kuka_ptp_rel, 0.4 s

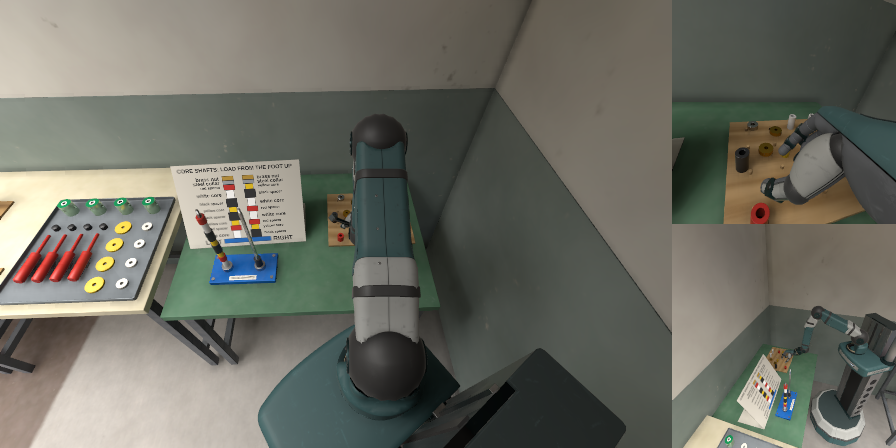R joints 36 60 116 -48 43, 527 -296 813, 53 12 -84, 36 -93 9, 23, tips 15 21 125, 16 73 126, 6 44 74. Torso joints 700. Base. Head -36 52. Camera 1 129 1645, 50 -36 -78, -58 -81 0

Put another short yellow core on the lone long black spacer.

PTP_REL {A1 3.39, A2 5.48, A3 -11.54, A4 5.75, A5 9.53}
GRIP(22.5)
